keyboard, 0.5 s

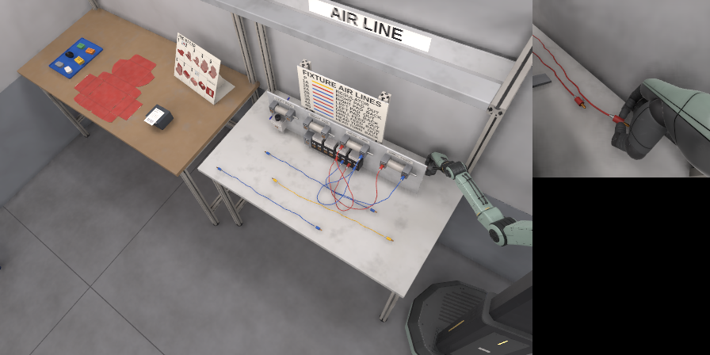R 558 1904 1089, -33 94 8, 22 0 98, 2, tips 22 39 128, 25 67 131, 8 54 76, -13 52 67. Base. Camera 1925, -13 86 50, 99 15 0

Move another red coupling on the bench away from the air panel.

> d6 r30 s7 q1 l1 x2
